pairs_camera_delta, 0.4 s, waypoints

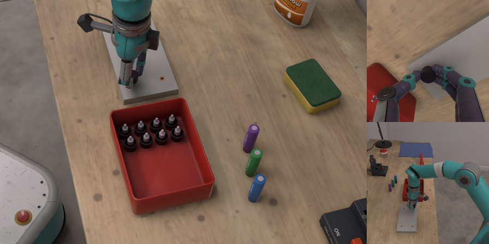R -90 -82 1009, -8 57 82, 23 -79 57, 15, tips 0 -16 122, 10 13 123, -10 14 123. Camera 832, 8 -57 -82

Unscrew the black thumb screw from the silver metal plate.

position x=+0 y=-1 z=+0 rotation rx=+3.6 ry=-29.2 rz=-42.2 grip=-15 thumb thumb_x=+0 thumb_y=+7 thumb_z=-3 index index_x=+0 index_y=-3 index_z=-1 middle middle_x=+0 middle_y=-5 middle_z=-2
